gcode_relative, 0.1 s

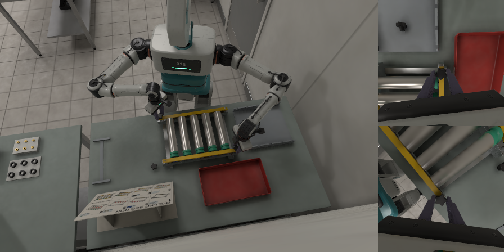R 325 -117 963, 1 0 -100, 86 -51 1, 35. L 477 340 963, 0 0 -100, 92 40 0, 35. Base. Camera 931 135 2127, -43 -5 -90, -11 99 -1

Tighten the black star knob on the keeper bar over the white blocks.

T1 G91 G1 X0.0 Y-0.6 Z0.0 A0.0 B0.0 C-12.4 S0.0
T2 G91 G1 X0.0 Y0.0 Z0.0 A0.1 B0.2 C-12.5 S24.8
